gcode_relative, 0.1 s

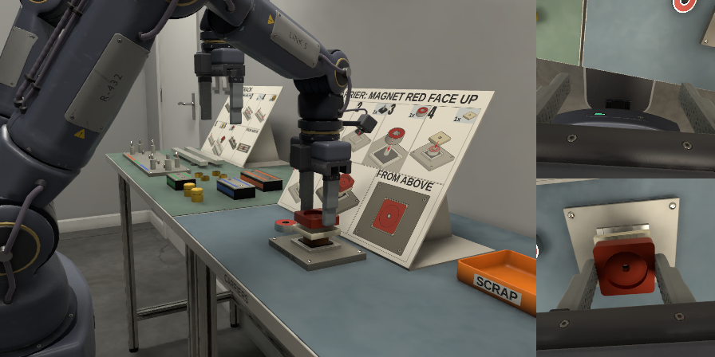R 504 -232 68, 0 0 -100, -11 -99 0, 56. L 446 -5 214, 0 0 -100, 0 -100 0, 110. Camera 36 -797 275, 54 82 -20, 84 -55 1

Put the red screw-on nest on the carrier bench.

T1 G91 G1 X0.0 Y-0.1 Z1.2 A0.0 B0.0 C0.0 S50.9
